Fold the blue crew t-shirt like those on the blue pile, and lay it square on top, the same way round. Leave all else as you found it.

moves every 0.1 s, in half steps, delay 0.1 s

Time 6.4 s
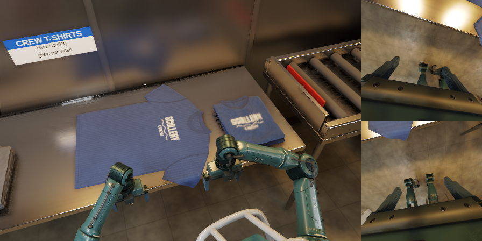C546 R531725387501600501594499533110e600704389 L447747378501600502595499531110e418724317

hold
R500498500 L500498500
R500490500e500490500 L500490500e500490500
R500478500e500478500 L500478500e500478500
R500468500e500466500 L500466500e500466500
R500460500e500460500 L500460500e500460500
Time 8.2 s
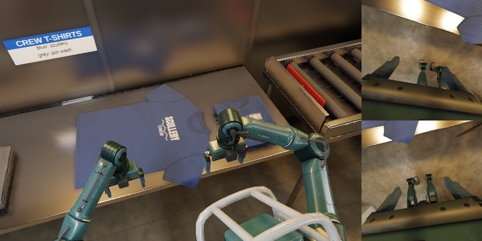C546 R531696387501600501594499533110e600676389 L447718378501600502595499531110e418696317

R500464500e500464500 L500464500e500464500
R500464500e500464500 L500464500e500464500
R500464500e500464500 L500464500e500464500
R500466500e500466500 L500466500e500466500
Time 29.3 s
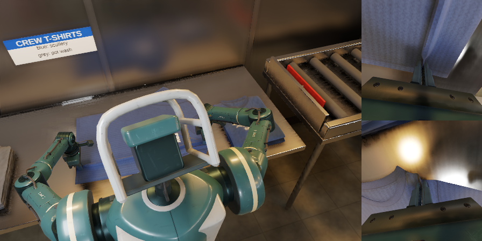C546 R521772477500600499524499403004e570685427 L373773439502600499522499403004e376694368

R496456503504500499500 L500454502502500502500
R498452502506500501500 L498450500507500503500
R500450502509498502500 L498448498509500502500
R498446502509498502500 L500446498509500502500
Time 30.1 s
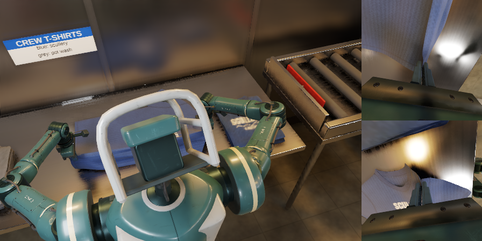C546 R521751478499600509525509404004e578675425 L373752439499600508523508403004e367685360

R502446500511498502500 L499446494511500502500e481474475
R499444496509500502500 L501444494509500502500e483476475
R499444496509500502500 L503446493509500502500e485480476
R501450496508500501500 L501450496509498502500
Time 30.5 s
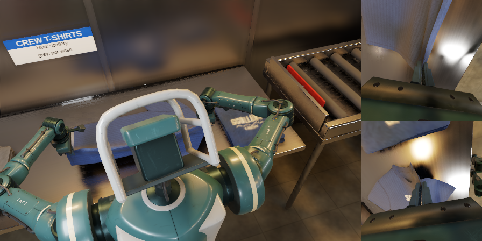C546 R521739477497599516526516405004e583671423 L373740438498599515523515404004e363680355

R500454498508500501500 L501454496509498502500
R500460498506500501500 L501460494507500503500
R501466496504500501500 L499464494504500501500
R501474496504500501500 L499472496504500499500
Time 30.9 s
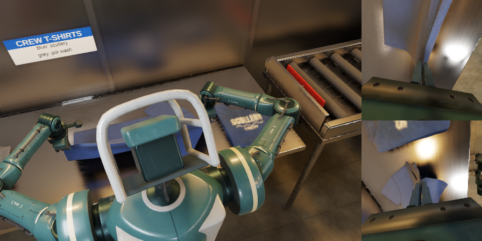C546 R521729477496598522526522406004e586668421 L374730437496598521523522405004e361677351

R502482498 L499482496
L499492496502500502500
R500498500
hold
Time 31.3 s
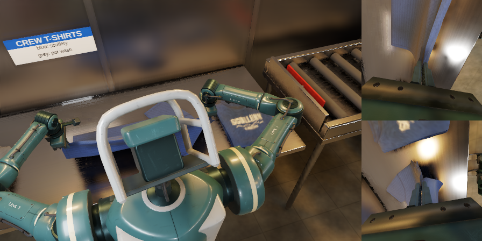C546 R521725476495597524526524406004e588666420 L374726436496597523523524406004e360675349

hold
hold
hold
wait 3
R500494498502498502500 L500494498
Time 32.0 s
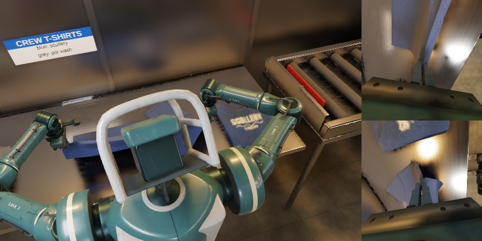C546 R521725476495597524526524406004e587666420 L374726436495597523523524406004e360676349

R501486496 L499486496502500500500
R501476494504500501500 L501476494504500501500
R501470492e509482492 L502472491504500501500
R504464491504500501500 L502466489504498501500
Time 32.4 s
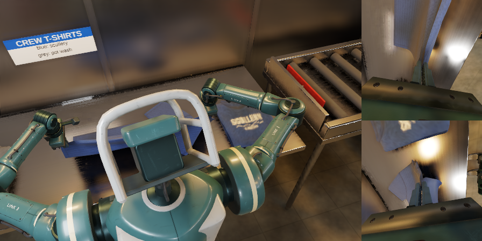C546 R521722475494596526526526407004e589666419 L374722435495597525523526406004e359675348

R506458489507500503500 L501460486506498501500
R506452489509500502500 L501454484507500503500
R506450487506500501500 L501450482507500503500
R503450485506498501500 L501448482509500502500
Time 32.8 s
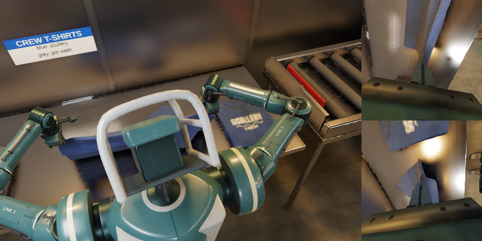C546 R522712473493595530526531408004e592663416 L374714432494595529523530407004e358672344

R505450485507498503500 L500450480509498502500
R506448487509500502500 L501450482506498501500
R506446487509500502500 L503450483506500501500
R503446485507500503500 L503452481507500503500e494482481
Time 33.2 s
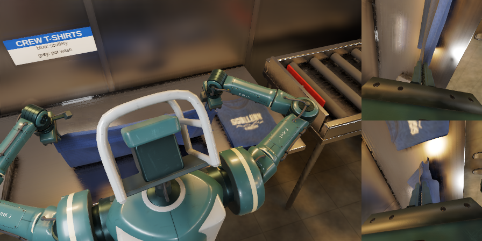C546 R523701469491593535526537411004e595660413 L374703428492594534524535409004e356670339

R503446485507500503500 L501450482507500503500e498478478
R506448487506500501500 L501452484506500501500e497484482
R506454491506498501500 L499456486506498501500
R504460491506498501500 L500460490507498503500
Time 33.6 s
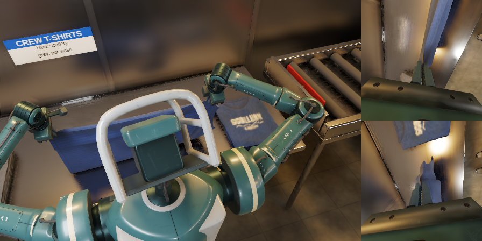C546 R524690466489591540525541413004e597658410 L375692424491592539523540411004e356666335

R505468493504500501500 L501468492
R503476495504500501500 L501476492502500502500
R502482498 L501486496502500502500
L500492498
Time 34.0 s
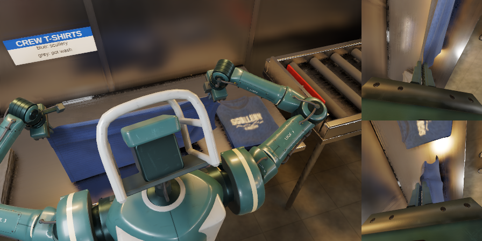C546 R525684465488589543526545414004e598657409 L375686422490590542523543413004e355664334

R502496500
hold
hold
hold
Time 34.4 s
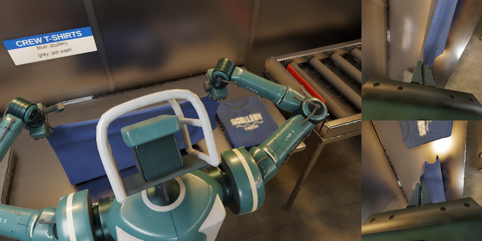C546 R525683465488589543526545414004e598657409 L375686422489590542523543413004e355664334

hold
hold
hold
hold
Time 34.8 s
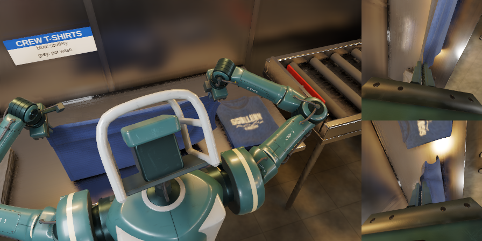C546 R525683465488589543526545414004e598657409 L375686422489590542523543413004e355664334

hold
hold
hold
hold
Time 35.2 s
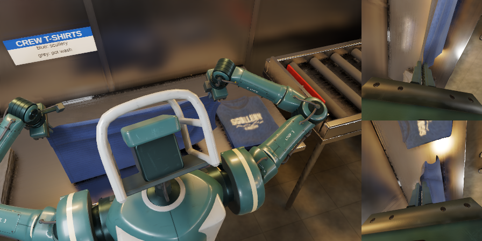C546 R525683465488589543526545414004e598657409 L375686422489590542523543413004e355664334

hold
hold
R502494498 L500494498502500500500
R501486496502500502500 L501488494
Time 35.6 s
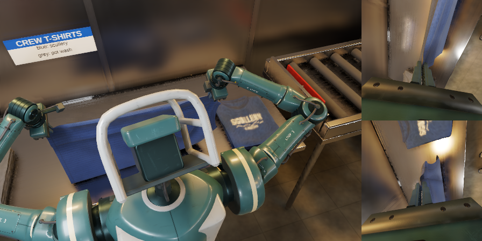C546 R525683465488589543526545414004e598657409 L375686422489590542523543413004e355664334

R503478493504500501500 L502480491504500501500
R504474489 L502472489
R504468489504500501500 L501466486504500501500
R504462489506500501500 L500462480506500501500
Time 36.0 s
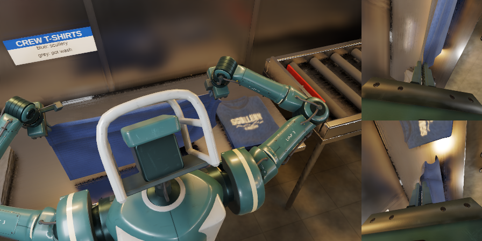C546 R526678463487588545525547415004e599656408 L376681420489589544523545414004e355663333

R503458485506500501500 L502458477507498503500
R505454485507500503500 L502456477507498503500
R507454484507500503500 L503456481507498503500
R507456482506500501500 L503454481507500503500
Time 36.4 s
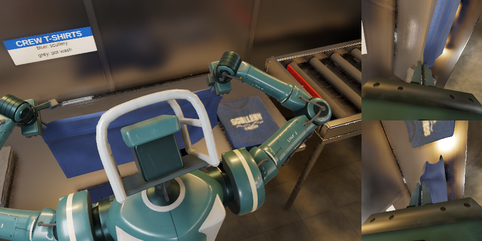C546 R527669460485586549525551418004e599654407 L376672416488587548523550416004e355662330

R507454480506500501500 L503454481507500503500
R505454483508498501500e504482489 L503454481507500503500
R507454482506498501500e504482489 L505452481506498501500
R505456485507500503500 L503450481506498501500
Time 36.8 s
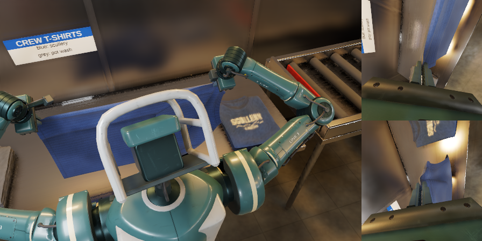C546 R528659456484583553525556421004e600652405 L377662412486584553522554419004e355659328

R505458485507500503500 L501454484507500503500
R506460487506500501500 L501460486507500503500
R506464489 L504468487
R504470489504500501500 L502474489504498501500e501488494
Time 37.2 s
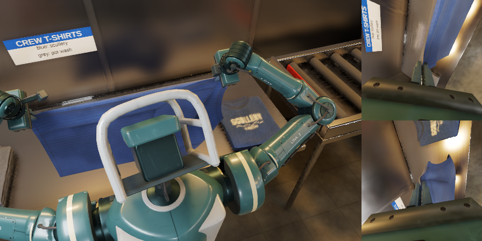C546 R529650453483580557524559423004e600649404 L378653408485581556522558422004e355657328

R502480491 L502480491
R505486495 L503484493502500502500
R504492497502500500500 L502490498
hold
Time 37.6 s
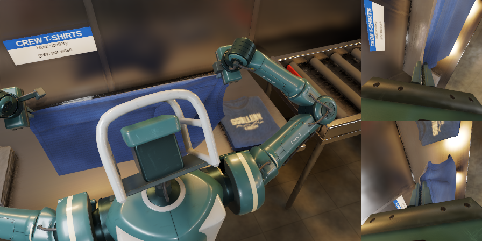C546 R530646451482579558524561424004e600648404 L378649407485580558521560423004e356655328

hold
hold
hold
hold
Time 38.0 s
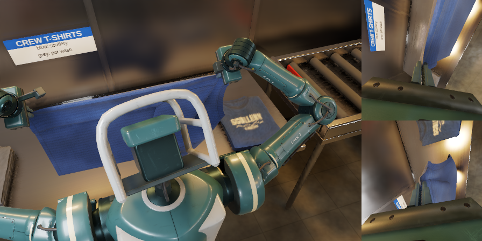C546 R529646451482579558524561425004e600648403 L378649407485580558521560423004e356655328

hold
hold
hold
hold
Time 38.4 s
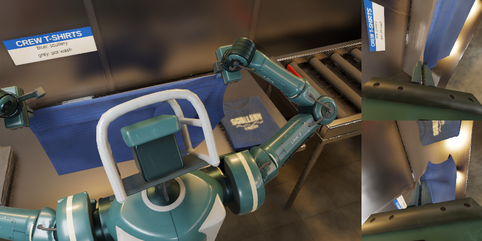C546 R529646451482579558524561425004e600648403 L378649407485580558521560423004e356655328

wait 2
R499502504 L498504502
R496506511 L497508507
R495512517 L494512513
R493516520 L493514518
R492520524 L490518524
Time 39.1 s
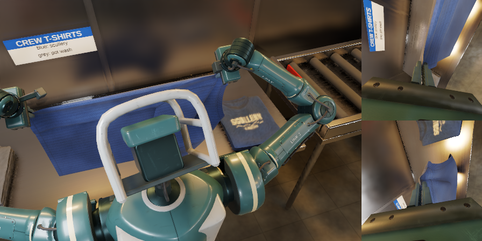C546 R529648453482579558524561425004e600648404 L378651408485580558521560423004e356655328

R491524528 L487520529
R490526532 L488524533
R488526533 L488528533
R488524533 L484530535
